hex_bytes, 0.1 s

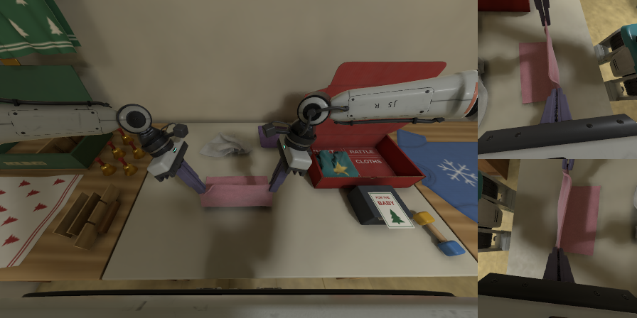R 108 438 255, -21 96 -18, 1 18 98, 3. L -120 441 251, 43 89 -17, -1 -18 -98, 3. Base. Head 0 50. Camera 550, 0 77 64, 100 0 0

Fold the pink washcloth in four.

7F9868813825802806FFF7FE7988247EA7DA7EDF4D800800800800800
